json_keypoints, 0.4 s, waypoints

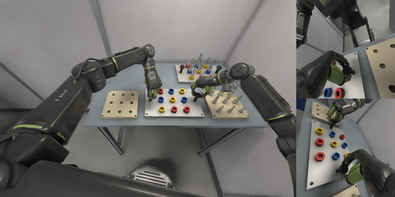R 553 -190 85, -1 0 -100, 47 89 -1, 27, tips 14 24 124, 24 66 126, 6 66 125, -10 40 61, -21 40 55. L 505 76 84, -1 0 -100, 87 49 -1, 26, tips 15 -25 124, 24 -66 126, 6 -67 125, -10 -43 56, -22 -42 51. Base. Camera 100 13 550, 62 12 -77, 18 -98 0
{"right": {"points": [553.9, -189.5, 205.1, 541.8, -210.4, 85.2, 563.5, -169.0, 84.9], "thumb": [14.3, 24.1, 124.1], "index": [24.2, 65.6, 125.6], "middle": [6.4, 66.0, 125.1], "ring": [-9.8, 40.1, 61.0], "little": [-21.1, 39.7, 54.9]}, "left": {"points": [506.7, 75.4, 203.8, 525.0, 86.9, 83.5, 484.8, 64.1, 84.1], "thumb": [15.0, -25.3, 124.2], "index": [24.3, -66.1, 125.6], "middle": [6.1, -66.9, 125.0], "ring": [-10.0, -42.9, 55.9], "little": [-21.9, -41.8, 51.0]}, "base": [0.0, 0.0, 0.000]}

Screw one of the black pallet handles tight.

{"right": {"points": [551.9, -190.5, 203.7, 536.0, -195.1, 83.8, 566.2, -186.7, 83.6], "thumb": [17.3, 41.0, 120.1], "index": [22.2, 55.4, 122.7], "middle": [6.3, 56.9, 122.0], "ring": [-9.8, 41.2, 57.3], "little": [-21.2, 40.8, 52.2]}, "left": {"points": [506.5, 73.3, 204.7, 518.9, 80.3, 84.5, 490.5, 67.2, 84.9], "thumb": [14.1, -41.5, 120.0], "index": [22.6, -56.4, 122.8], "middle": [5.8, -58.6, 122.1], "ring": [-10.3, -42.3, 56.0], "little": [-21.4, -41.5, 51.0]}, "base": [-0.1, 0.0, -0.001]}
